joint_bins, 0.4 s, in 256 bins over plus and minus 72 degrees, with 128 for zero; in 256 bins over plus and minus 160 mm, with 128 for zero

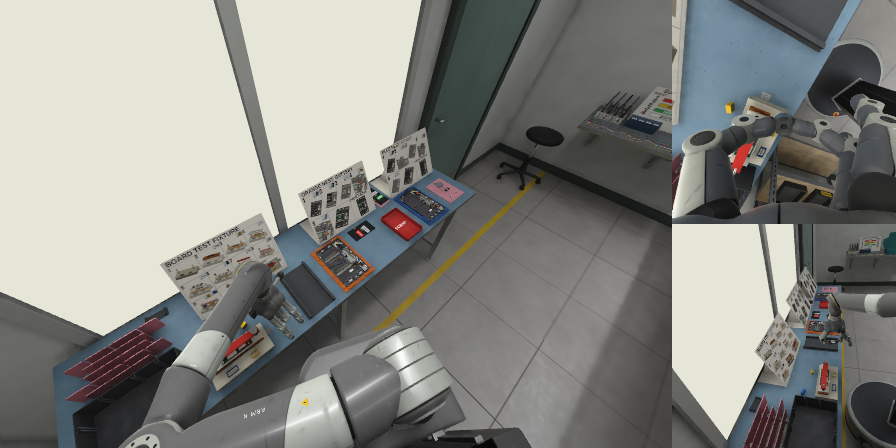R joints -97 89 -70 122 74 86 83, 398 254 174, -1 -1 -100, -70 -71 1, 19, tips 0 -22 157, 30 95 176, 0 20 159, -30 95 176. Torso joints 998. Base. Camera 15 135 1063, 62 -19 -76, -29 -96 0

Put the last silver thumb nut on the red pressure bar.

123 128 128 124 127 127 135 7 128 128 128 128 128 128 128 128 128 128 128 128 128 128 128 128
